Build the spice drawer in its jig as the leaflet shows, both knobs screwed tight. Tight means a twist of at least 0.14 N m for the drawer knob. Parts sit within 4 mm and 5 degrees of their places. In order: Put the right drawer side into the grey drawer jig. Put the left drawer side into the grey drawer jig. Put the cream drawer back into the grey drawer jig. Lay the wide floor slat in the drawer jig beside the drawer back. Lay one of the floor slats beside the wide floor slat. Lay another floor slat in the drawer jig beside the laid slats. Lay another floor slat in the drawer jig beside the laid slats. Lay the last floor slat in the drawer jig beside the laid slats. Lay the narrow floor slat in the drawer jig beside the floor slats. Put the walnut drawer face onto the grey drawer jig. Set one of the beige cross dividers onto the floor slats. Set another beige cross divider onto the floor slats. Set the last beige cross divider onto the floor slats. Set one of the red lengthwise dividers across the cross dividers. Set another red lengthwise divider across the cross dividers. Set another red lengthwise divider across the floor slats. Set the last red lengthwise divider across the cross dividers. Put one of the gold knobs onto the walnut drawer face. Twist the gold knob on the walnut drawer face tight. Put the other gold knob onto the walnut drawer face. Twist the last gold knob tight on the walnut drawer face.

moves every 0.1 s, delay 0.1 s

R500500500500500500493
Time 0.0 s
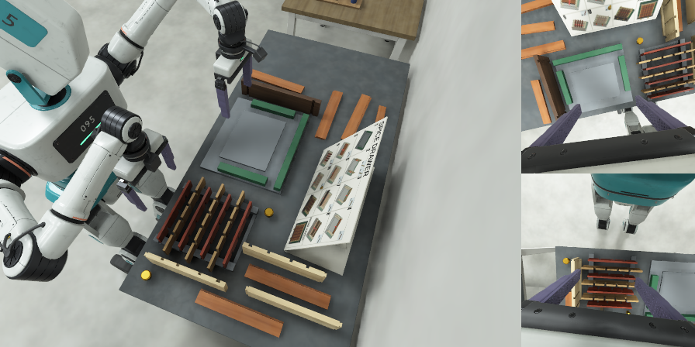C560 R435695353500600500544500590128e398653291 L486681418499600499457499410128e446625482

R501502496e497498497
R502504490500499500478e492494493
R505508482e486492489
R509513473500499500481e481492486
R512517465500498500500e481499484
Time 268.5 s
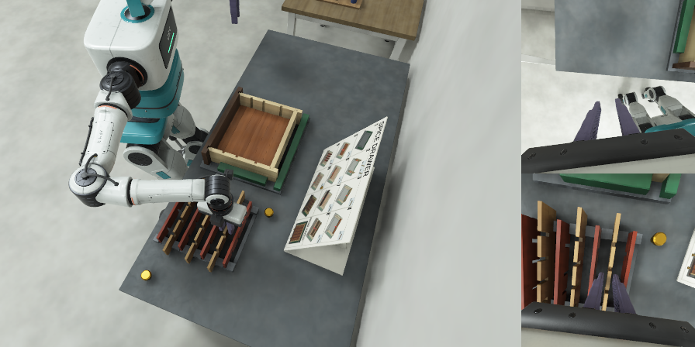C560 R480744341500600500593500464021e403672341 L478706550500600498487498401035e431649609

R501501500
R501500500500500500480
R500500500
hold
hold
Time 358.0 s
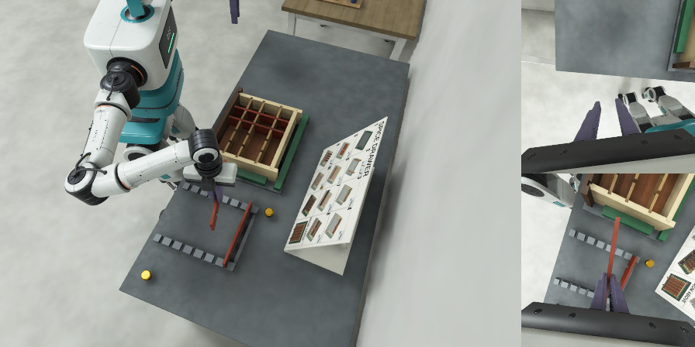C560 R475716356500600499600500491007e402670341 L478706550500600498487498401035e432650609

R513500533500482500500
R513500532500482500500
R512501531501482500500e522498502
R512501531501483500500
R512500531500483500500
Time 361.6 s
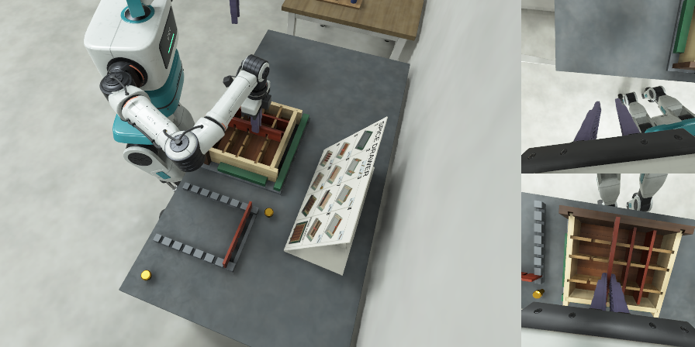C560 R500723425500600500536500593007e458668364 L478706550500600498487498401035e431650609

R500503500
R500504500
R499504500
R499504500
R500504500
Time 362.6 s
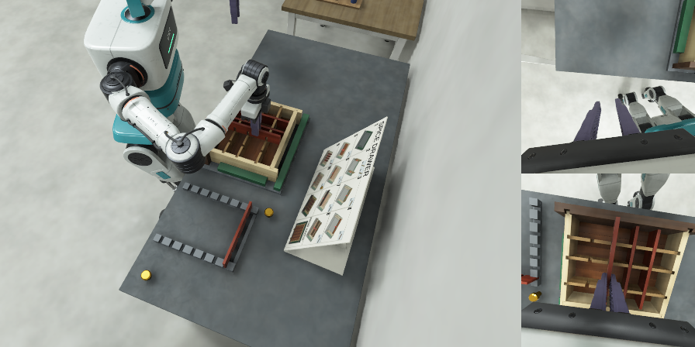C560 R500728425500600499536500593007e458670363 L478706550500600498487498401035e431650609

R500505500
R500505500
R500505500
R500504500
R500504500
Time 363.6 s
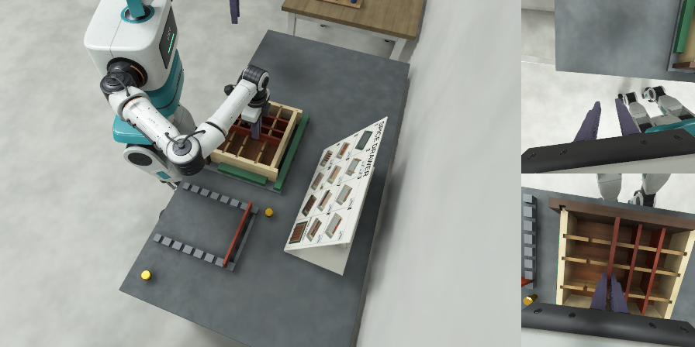C560 R500732425500600500536500593007e458672363 L478706550500600498487498401035e431650609

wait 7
R500501501
R500502501
R500502500
hold
R500501500
R500501500
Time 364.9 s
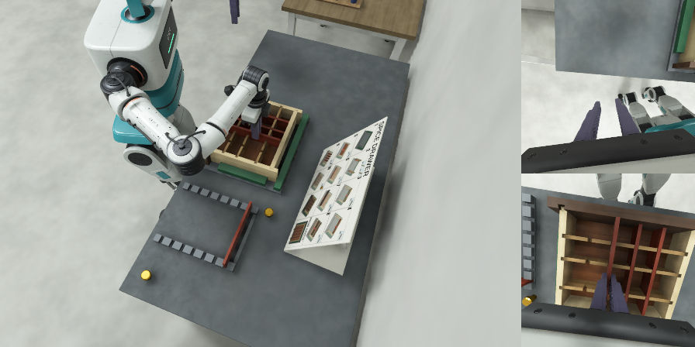C560 R500733425500600500536500593007e458672363 L478706550500600498487498401035e431650609

R500501500
R500501500
R500502500
R500502500
R500502500
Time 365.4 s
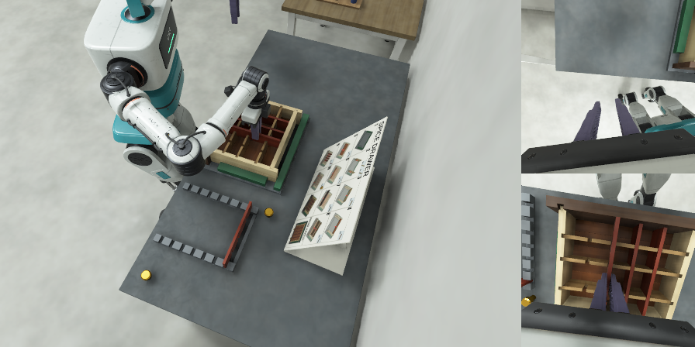C560 R500734425500600500536500593007e458673363 L478706550500600498487498401035e431650609

R500503500
R500504500
R500504500
R500504500
R500504500
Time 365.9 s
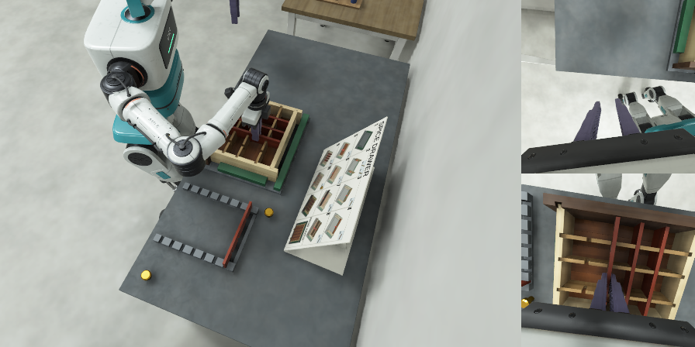C560 R500736425500600500536500593007e458674363 L478706550500600498487498401035e431650609

R500504500
R500504500
R501503501
R500503501
R500503500
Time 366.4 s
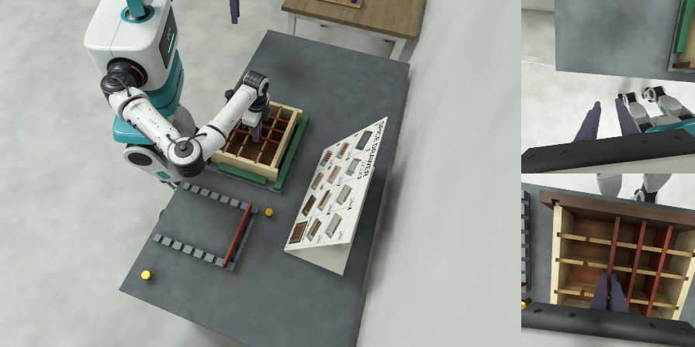C560 R500738425500600500536500593007e458674363 L478706550500600498487498401035e431650609

hold
R500501500
R500502500
hold
R500503500
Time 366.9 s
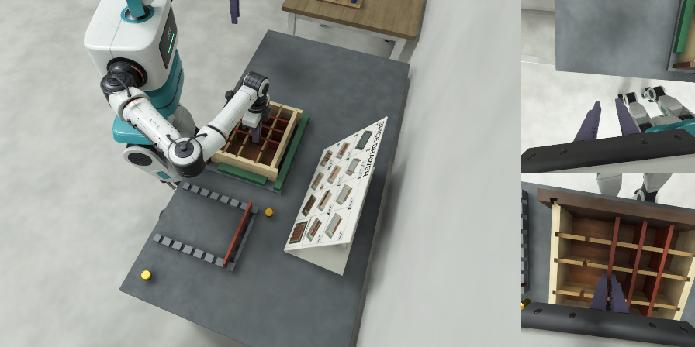C560 R500739425500600500536500593007e458675363 L478706550500600498487498401035e431650609

hold
R500500500
R500500500500500500500
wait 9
R500500500500500500515
R500500500500500500513
hold
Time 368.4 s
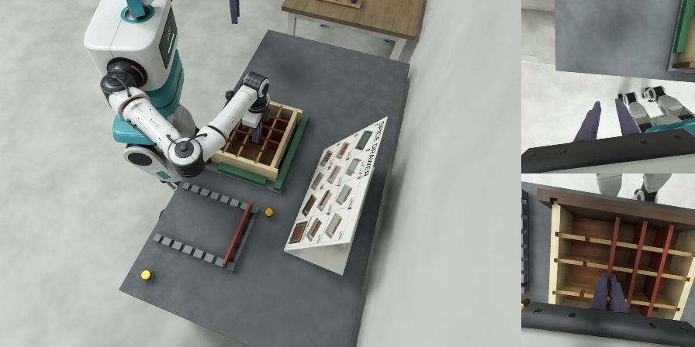C560 R500739425500600500536500593007e457675363 L478706550500600498487498401035e431650609

hold
hold
hold
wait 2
R500492500
R500483500
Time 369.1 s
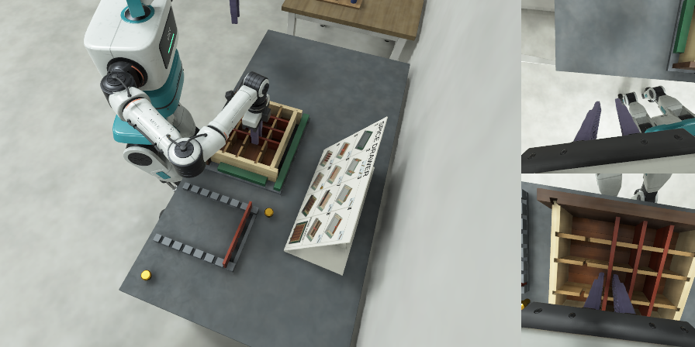C560 R500738425500600500536500593020e457675363 L478706550500600498487498401035e431650609

R500471500
R500464497500501500500
R498470485500507500500
R496482472500514500500
R494493466500517500500
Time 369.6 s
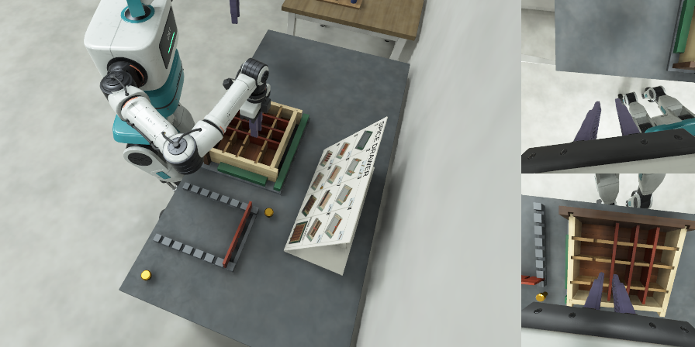C560 R500724421500600500543500590020e456669362 L478706550500600498487498401035e431650609

R494499466500518501500
R494500467500518501500
R494500467500518500500
R494501468500518500500
R495502468500518500500
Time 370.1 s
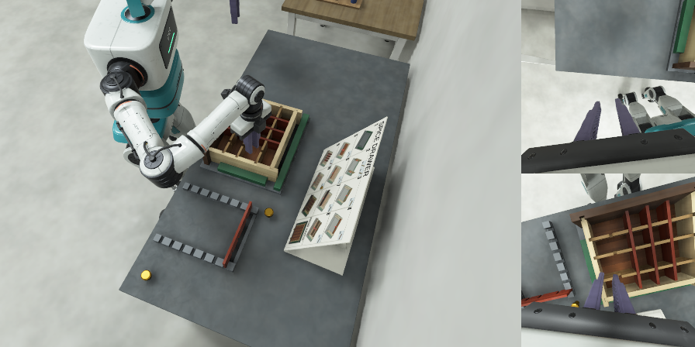C560 R497723402500600500571500571020e444670353 L478706550500600498487498401035e431650609

R496501468499518500500
R496500468499518500500
R496500469500518500500
R496501469500518500500
R495501468500518500500
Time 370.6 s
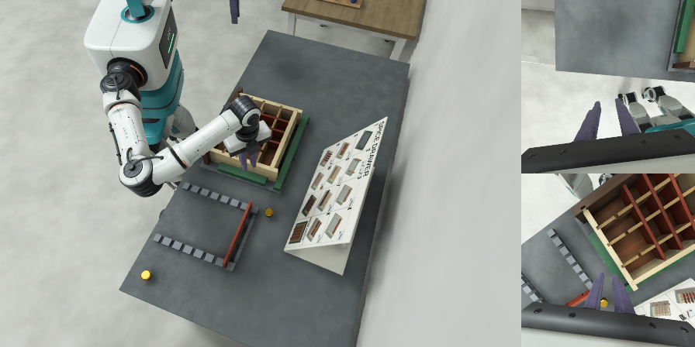C560 R495723383500600500592500540020e431671346 L478706550500600498487498401035e431650609

R495500468500518500500
R495500469499518500500
R495500469499518501500
R495500468500518500500
R496501467500518500500
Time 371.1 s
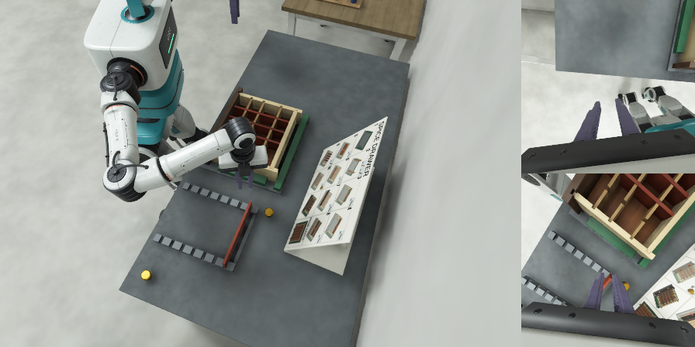C560 R493723368500600500600500510020e424671344 L478706550500600498487498401035e431650609

R496501466499518500500
R495501466499518500500
R495502468500517500500
R495505470500516500500
R497514475499513500500
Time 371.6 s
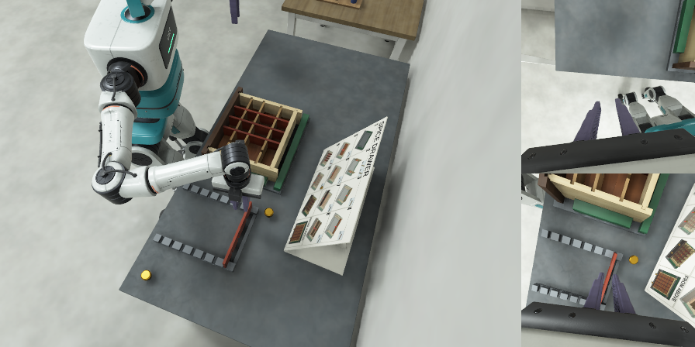C560 R491724349500600501597500476020e417672342 L478706550500600498487498401035e431650609

R498522482499509500500
R499524490500505500500
R500522496500502500500
R500516499
R500510500
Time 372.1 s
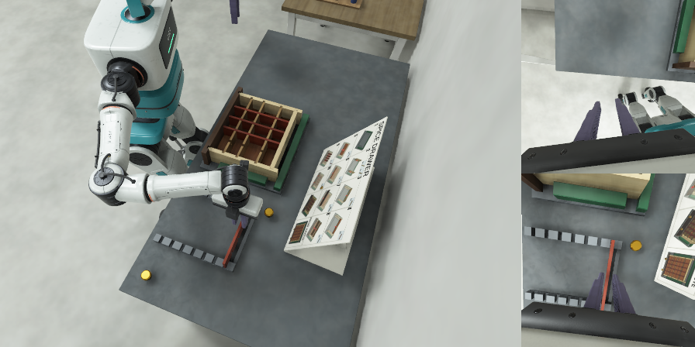C560 R490735342499600500593501464020e415673342 L478706550500600498487498401035e431650609

R500505500
hold
hold
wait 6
R500503500
R500507501
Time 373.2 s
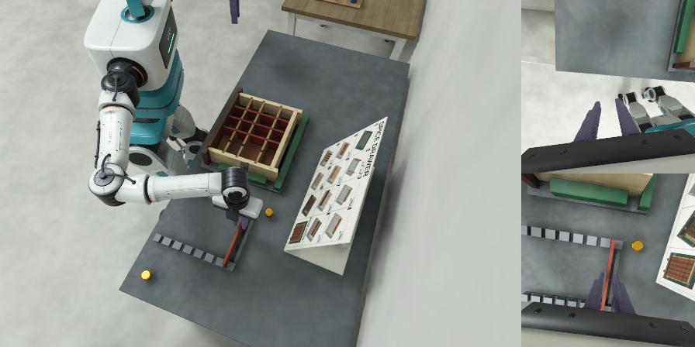C560 R490737342500600500594500465020e414673342 L478706550500600498487498401035e431650609

R500511501
R500513500
R500512500
R500510500
R500507500
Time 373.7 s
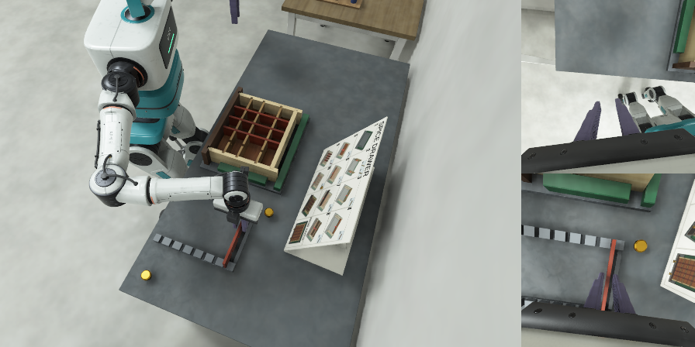C560 R490743343500600500594500465020e414674342 L478706550500600498487498401035e431650609

R500505500
R500503500
hold
hold
R500500500500501499480
hold
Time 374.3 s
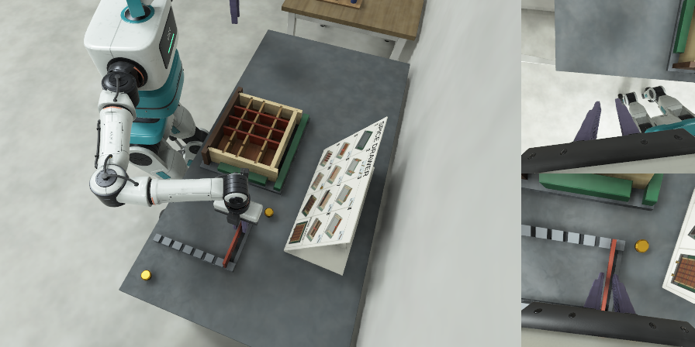C560 R490745343500600500594500465020e414674342 L478706550500600498487498401035e431650609

R499500500500500500500
hold
R500500500
hold
hold
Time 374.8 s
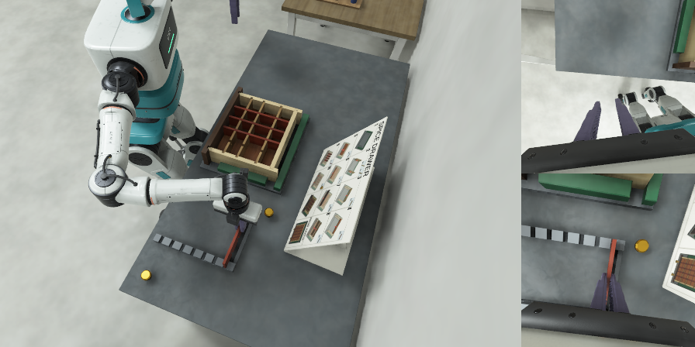C560 R490745343500600500593500464007e414674342 L478706550500600498487498401035e431650609

hold
R500493500
R500484499
R500473499
R501463500
R500456501e505491501 Le500500500
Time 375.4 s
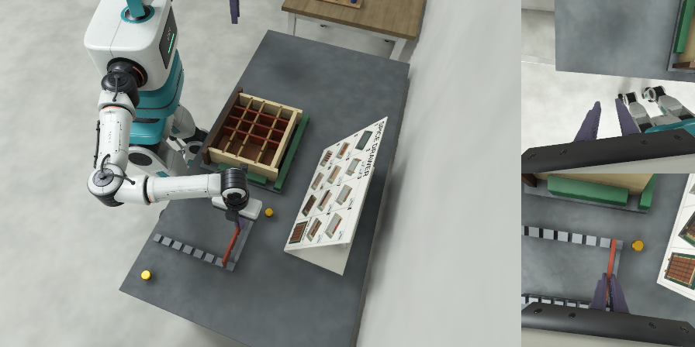C560 R490736342501600500593500464007e414673342 L478706550500600498487498401035e431650609

R500455503500502501500
R501462512500508500500
R501474522500513500500
R502487527500516501500
R503496528500517501500
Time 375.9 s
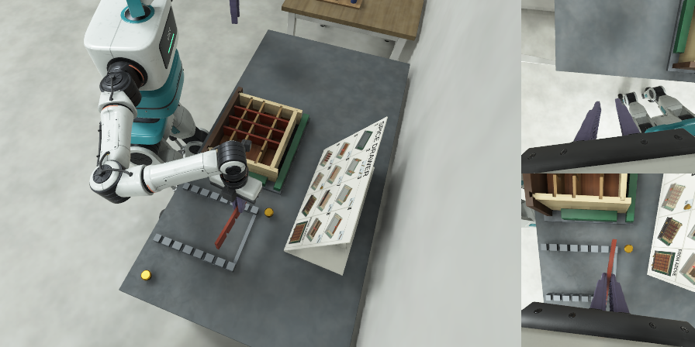C560 R491717349501600500587499451007e417670342 L478706550500600498487498401035e431650609

R504500528500517500500
R504500527500518500500
R504500527501518500500
R504500528501518500500
R503500528500518500500
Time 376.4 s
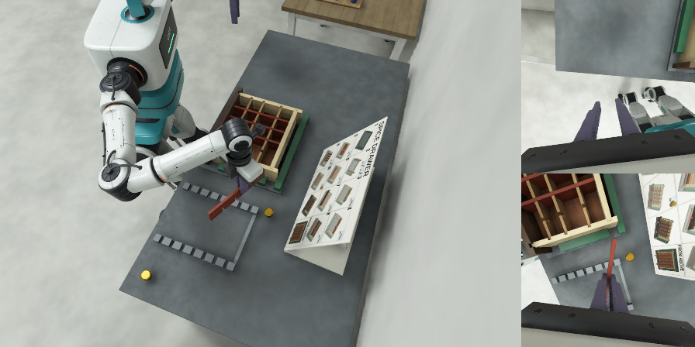C560 R493717363500600500566500425007e422670343 L478706550500600498487498401035e431650609

R502500527500517500500
R503500526500517500500
R503500527501518500500
R503500527501518500500
R503500526500517500500e513495505
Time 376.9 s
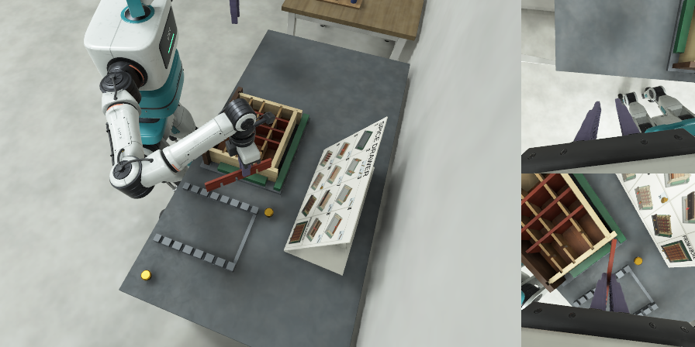C560 R494717378500600500538500407007e428669345 L478706550500600498487498401035e431650609

R503500526500517500500
R504499526500518500500
R503500526500518500500
R502500527501517500500
R502500527501517500500
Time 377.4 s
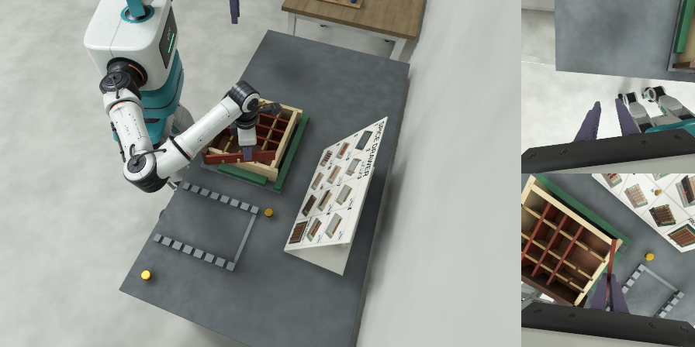C560 R495717393500600500502500400007e437668349 L478706550500600498487498401035e431650609

R502501527500518500500
R503500527500517500500
R503499525500515500500
R503500522501513500500
R502502519501511500500
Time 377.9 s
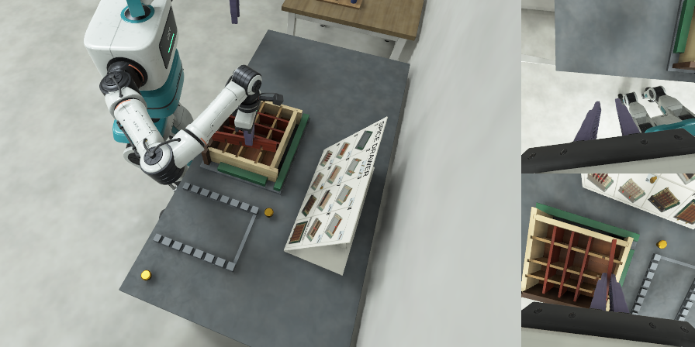C560 R496717407500600500473500404007e446667354 L478706550500600498487498401035e431650609

R502507514500508500500
R501512509500505500500
R500512504500503500500
R500509501
R500505500
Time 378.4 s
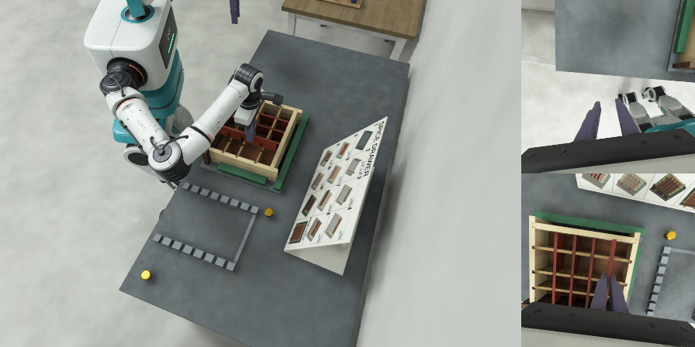C560 R497721411500600500464500407007e449668356 L478706550500600498487498401035e431650609

hold
hold
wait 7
R500502499
R499503499
R499503499
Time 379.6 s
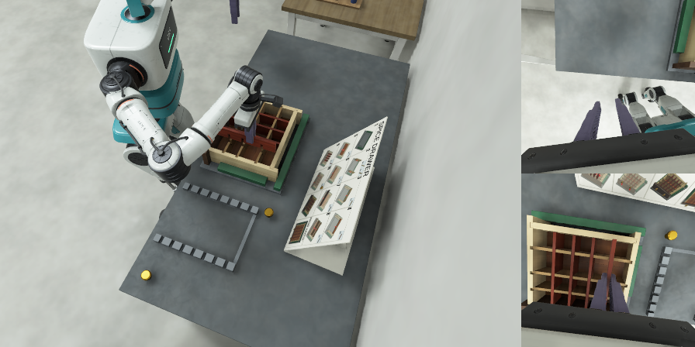C560 R497723411500600500464500407007e449669356 L478706550500600498487498401035e431650609

R500503499500500499500
R500504500
R499504500500500500500
R500504500
R500504500
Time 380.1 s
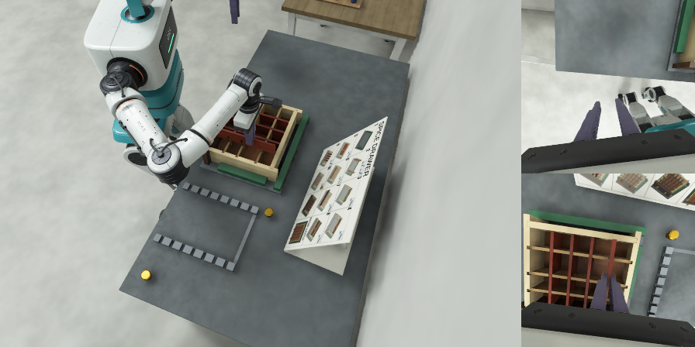C560 R496725411500600500464500407007e448670355 L478706550500600498487498401035e431650609

R500504500
R500504500
R500505500
R500505500
R500504500
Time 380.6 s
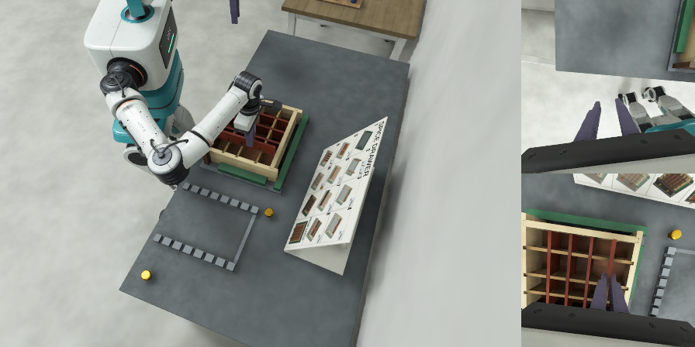C560 R496727411500600500464500407007e448670355 L478706550500600498487498401035e431650609

R500504500e499499499
R500505500
R500506500
R500506500
R500505500
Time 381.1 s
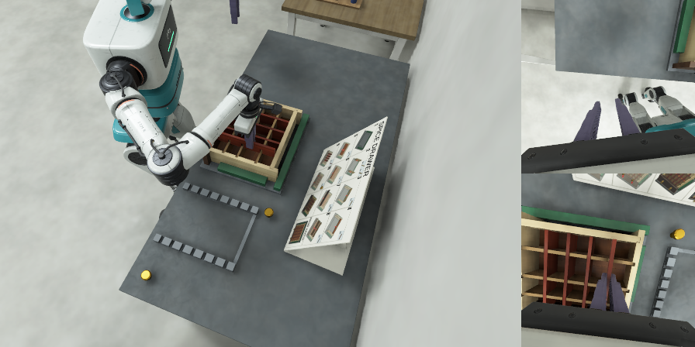C560 R496730411500600500464500407007e448671355 L478706550500600498487498401035e431649610

R499504500
R499504500
R500503500
R500502500
R500501500
